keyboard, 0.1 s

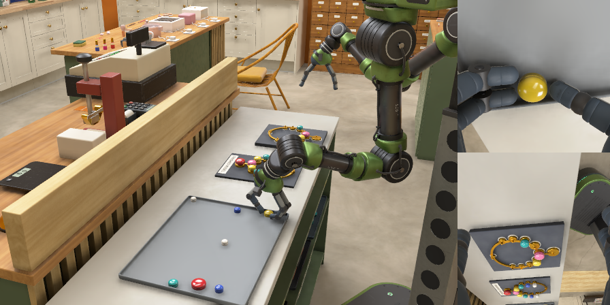R 391 616 2105, -8 97 -25, 95 0 -32, 126, tips 0 -75 146, 12 74 147, -12 74 147. L 117 782 1290, 1 100 -1, -82 2 57, 28, tips 0 23 129, 12 -22 130, -12 -22 131. Base. Camera 1608, 0 41 91, 100 0 0

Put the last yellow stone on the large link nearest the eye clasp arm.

L> x4 thumb 0 -4 0 index 0 3 0 middle 0 3 0
